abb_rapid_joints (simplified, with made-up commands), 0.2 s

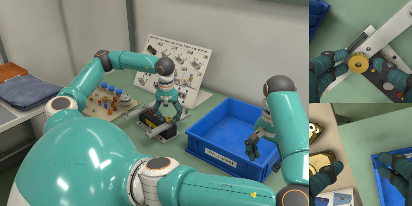R joints 109 111 -54 118 118 -106 -42, 368 -380 183, 0 0 -100, 15 99 0, 51, tips 0 -34 145, 12 34 147, -12 34 147. L joints 120 55 -69 110 -77 94 -151, 448 64 93, 3 -2 -100, -59 81 -3, 36, tips 0 27 145, 12 -26 146, -12 -25 146. Torso joints 380. Camera -286 -602 774, 60 61 -52, 69 -72 -4
T_ROB_R: MoveAbsJ [108.8,111.3,-54.1,118.0,117.9,-105.8,-42.0], v10, fine, tool0;
T_ROB_R: g_MoveTo 50.6;
T_ROB_R: Set_thumb [0.0,-34.0,145.2];
T_ROB_R: Set_index [11.5,33.6,146.6];
T_ROB_R: Set_middle [-11.5,33.7,146.5];
T_ROB_L: MoveAbsJ [120.2,55.0,-69.4,110.2,-77.4,94.0,-150.7], v10, fine, tool0;
T_ROB_L: g_MoveTo 35.7;
T_ROB_L: Set_thumb [0.0,27.3,145.2];
T_ROB_L: Set_index [11.5,-25.6,146.2];
T_ROB_L: Set_middle [-11.5,-25.4,146.0];
Set_torso [379.9];

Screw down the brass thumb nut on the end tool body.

T_ROB_R: Set_thumb [0.0,-34.0,145.0];
T_ROB_R: Set_index [11.5,33.7,146.5];
T_ROB_R: Set_middle [-11.5,34.1,146.4];
T_ROB_L: MoveAbsJ [121.1,54.4,-70.5,110.0,-77.2,94.0,-134.3], v30, fine, tool0;
T_ROB_L: g_MoveTo 36.0;
T_ROB_L: Set_thumb [0.0,26.8,145.1];
T_ROB_L: Set_index [11.5,-25.1,146.1];
T_ROB_L: Set_middle [-11.5,-25.0,145.9];
